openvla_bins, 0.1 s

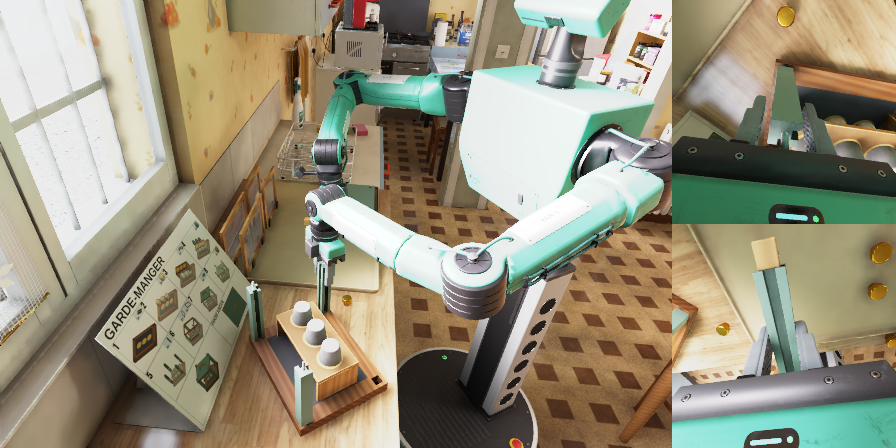R -9 -10 1221, 6 89 46, 18 -46 87, 25. L -30 126 1034, -4 83 56, 52 49 -70, 40. Base. Camera 837, 4 -83 -56

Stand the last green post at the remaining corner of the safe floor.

130 116 110 117 140 123 1 128 118 121 128 129 128 92 128 128 128
